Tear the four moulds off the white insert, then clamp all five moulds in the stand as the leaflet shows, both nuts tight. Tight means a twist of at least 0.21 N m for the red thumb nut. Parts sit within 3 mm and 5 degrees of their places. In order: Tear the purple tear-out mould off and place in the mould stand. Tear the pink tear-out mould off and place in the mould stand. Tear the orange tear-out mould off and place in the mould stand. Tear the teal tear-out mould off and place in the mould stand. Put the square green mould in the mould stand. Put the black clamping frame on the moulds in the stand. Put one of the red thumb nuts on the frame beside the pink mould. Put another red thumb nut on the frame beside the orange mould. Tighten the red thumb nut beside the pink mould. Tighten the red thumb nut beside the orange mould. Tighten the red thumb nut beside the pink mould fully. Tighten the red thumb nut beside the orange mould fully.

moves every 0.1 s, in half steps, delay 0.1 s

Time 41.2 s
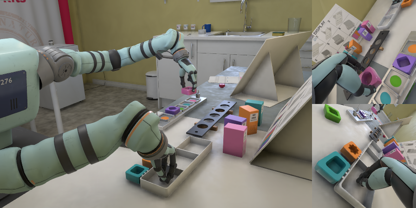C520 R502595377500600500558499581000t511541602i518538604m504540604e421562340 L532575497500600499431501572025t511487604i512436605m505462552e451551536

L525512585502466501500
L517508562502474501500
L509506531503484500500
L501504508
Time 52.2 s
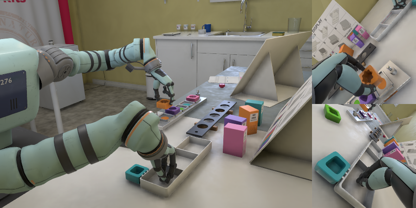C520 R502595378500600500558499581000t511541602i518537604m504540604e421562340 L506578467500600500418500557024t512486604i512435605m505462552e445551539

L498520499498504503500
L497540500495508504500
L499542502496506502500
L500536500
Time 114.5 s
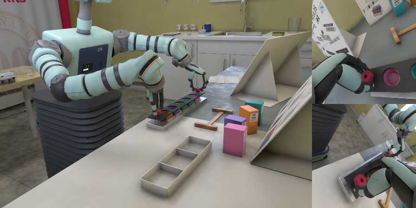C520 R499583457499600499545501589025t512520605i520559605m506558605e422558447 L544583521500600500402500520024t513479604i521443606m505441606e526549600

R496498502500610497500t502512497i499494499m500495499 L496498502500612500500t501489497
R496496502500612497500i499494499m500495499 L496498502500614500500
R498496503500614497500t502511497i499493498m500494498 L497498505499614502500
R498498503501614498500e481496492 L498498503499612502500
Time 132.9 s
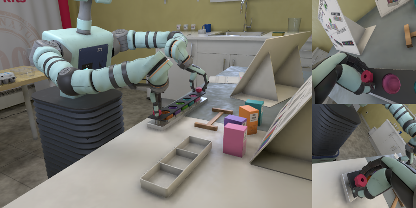C520 R499584456500600500505500600031t512518604i520561605m506561605e432552451 L545584520500600499402500480031t513482605i520438606m505438605e525538591

hold
R498498503500510500500t500505500i500495500m500495500 L499496502500508500500t499495500i500507500m500505500
R496498502500522500500 L497494500500520500500
R496496502500532500500i500495500m500497500 L496496502500532500500m500505500
R497496500500544500500t501500500i500499500 L496496502500546500500t500498499i499503499m500501499
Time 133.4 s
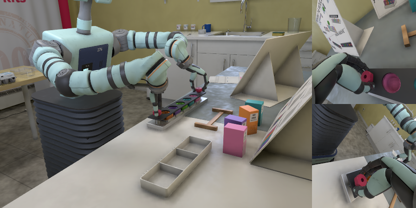C520 R499584456499600500516500599025t512521604i520559606m506559606e428554449 L545584520500600499401500490025t513479605i521442606m505441606e526540594

R497498500500574500500t501505499i499497499m499496498e447534477 L496498502500574500500t500494498i499505498m500503498
R497498500500602500500t501509498i499495499m499494498 L496498502499600502500t500490497i499507498m500505498
R497498500498612499500t501512497i499493498m499493498 L496496502499612502500t501488497i499508498m500506498
R496496502498614499500 L498496503500614500500
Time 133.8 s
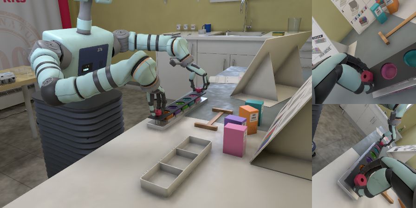C520 R499584457498600499571502571023t512522604i520558605m505558605e413559443 L544584520499600500413499550023t513478604i520443606m505442605e527547609

R496496502501614498500t501511497i499493498e454498485 L498496503498614499500t501490498
R499498502501612498500 L498496503497612500500i499508498
R499498502500612497500 L499496502499612502500
R499496502500614497500 L499496502499612502500
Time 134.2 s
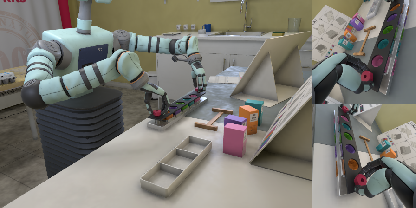C520 R499584457498600500600502492022t512523604i521557605m505557605e407556440 L544584521500600501482499598022t513477604i520443606m505442605e526551613

R499496502500614500500 L499498502498614503500
R500496503500614500500 L500498500499614502500
R500498503498614499500 L500496500500614500500
R500496500497606500500 L499496502500606500500
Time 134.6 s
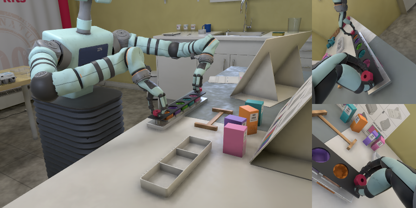C520 R499584457500600501557501418022t512522604i521557605m505557605e421550444 L544584521499600500564500577022t513477604i521443606m505442605e524551595

R500496500497564500500 L497496500500564500500
R499496502499522502500 L497496500501522498500
hold
Rt504513497m501496499
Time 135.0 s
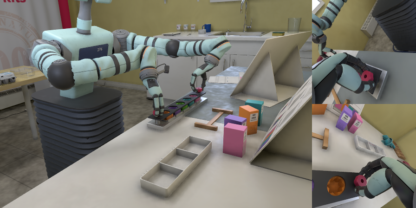C520 R499584457500600500521500402022t511521604i520556605m505556605e427545447 L544584521499600500589501545022t514478604i521443606m505443605e522548585

hold
hold
L496496502t499489497
R499496502 L496494502
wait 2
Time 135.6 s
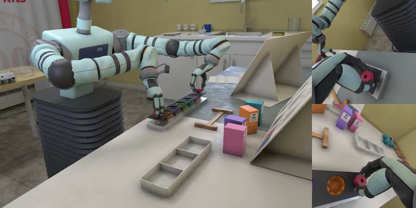C520 R499584457500600500521500402022t512522604i521556605m506557605e427544447 L544584521499600500589500546022t514478604i521443606m505443605e522548585

R499496502498490499500t502510498i499496500m500496499 L496494502500490500500t499492498i499506499m500503499
R499496502500478497500t501503500i500499500m500499500 L494494501500478500500t500497500i500502500m500501500
R499496502501468498500t500499500i500501500m500501500 L496494502498468499500t501500500i500499500m500499500
R499498502500456500500t500499500m500501500 L496496502500456500500t501501500i500498500m500498500
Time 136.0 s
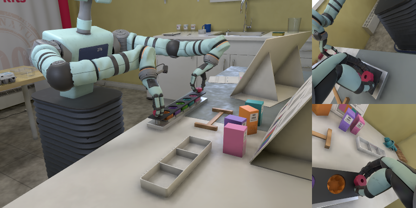C520 R499584457500600500532500405023t512521604i521557605m506557606e424548445 L544584521500600500583500556024t512480605i521444606m505443605e524549591

R498498503500426500500t500498500i500502500m500502500 L496496502500426500500t501501500i500497500m500498500
R496498502502400501500t500498500i500503500m500503500e435548478 L496496502500400500500t501501500i500497500m500497500
R496496499500388500500 L496496502498390499500t501502500i500497500m500498500
R496496499500386497500i500501500 L496498502498388499500m500499500
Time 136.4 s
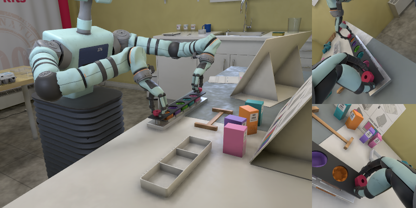C520 R499584458499600501581502442028t512519605i521559605m506560606e411556441 L544584521500600502535499594028t513481605i521441606m505440605e526552609

R497498498501386498500 L497498500498386499500t500501500i500498500
R497498498503388500500i500501500 L497498500497388500500i499499500
R500498497503388500500t501500500 L497498500497388500500
R498496499501386498500 L497496500500386500500
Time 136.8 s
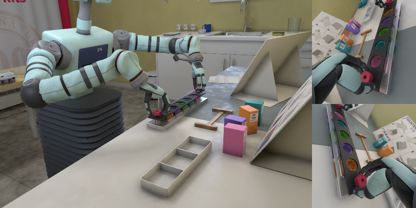C520 R499584457499600499597501524030t512518605i521560605m506561606e408559441 L544584520499600500451499587031t513482605i520439606m505439605e527547614

R499496502501386498500 L500496500501386498500
R499496502503386500500 L500496500501386498500
R499496502502386501500 L500496500501386498500
R500496503500394500500 L502494501502394497500
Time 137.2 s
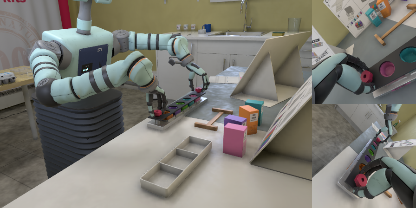C520 R499584456500600501543499590031t513518605i521561605m506561606e424555447 L544584520498600499402499519031t513482605i520439606m505438605e526540598

R500496503497436500500 L500492503502436497500
R498494503497478500500 L498494503504478498500
hold
hold
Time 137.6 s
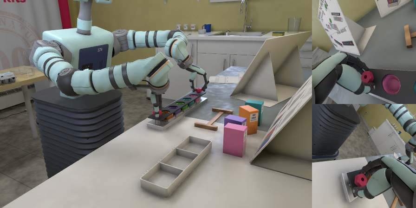C520 R499584456500600501504499600031t513518605i521561605m506561606e432552451 L544584520500600499402500479031t513482605i520439606m505439605e525536591

R499496502497510500500t500503500i499497500m500496499 L499496502500510500500t499496499i500504499m500502500
R499496502499522502500t500505500i499495500m500494499 L500496500500522500500t499494499i500506499m500504500
R496496502500532500500t500505500 L497498500500532500500t500494500i500506500m500504500
R496496502500546500500t500501500i500499500m500499500 L496498502500546500500t500496500i500499500m501500500
